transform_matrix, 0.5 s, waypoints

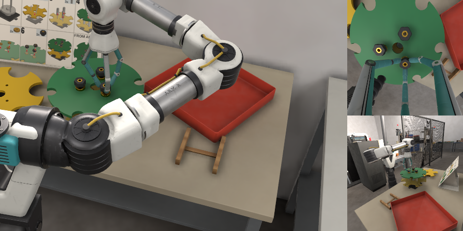R 449 -135 203, -1 0 -100, -13 -99 0, 26, tips 0 -19 198, 17 9 198, -17 10 198. Base. Camera -632 -438 1140, 73 6 -68, 14 -99 7
matrix: 0.991 -0.131 -0.006 0.449 -0.131 -0.991 0.001 -0.135 -0.006 0.000 -1.000 0.203; gripper: 0.026; thumb: 0.000 -0.019 0.198; index: 0.017 0.009 0.198; middle: -0.017 0.010 0.198
base: 0.000 0.000 0.000

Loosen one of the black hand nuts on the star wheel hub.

matrix: 0.322 0.947 -0.004 0.449 0.947 -0.322 -0.004 -0.135 -0.005 -0.002 -1.000 0.205; gripper: 0.011; thumb: 0.000 -0.004 0.193; index: -0.004 -0.002 0.190; middle: 0.004 -0.001 0.190
